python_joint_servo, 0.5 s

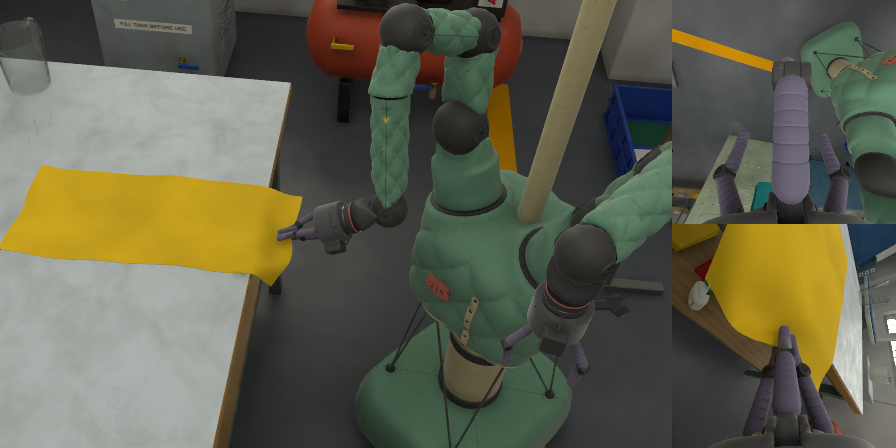R joints -1 -20 78 111 -126 70 66, 404 -302 813, 62 -63 -47, 33 -33 88, 4. L joints 3 -3 -6 117 -21 72 4, 369 303 1045, 0 0 -100, 0 -100 0, 102. Torso joints 96. Camera 1048 569 2027, -46 -50 -73, -77 64 4
right.servo_j([-0.016, -0.357, 1.356, 1.932, -2.195, 1.220, 1.146])
right.gripper.move(0.004)
left.servo_j([0.048, -0.051, -0.113, 2.047, -0.369, 1.263, 0.066])
left.gripper.move(0.102)
torso.move(0.096)

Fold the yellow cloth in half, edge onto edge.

right.servo_j([0.105, -0.055, 1.520, 1.688, -2.394, 1.436, 1.334])
right.gripper.move(0.006)
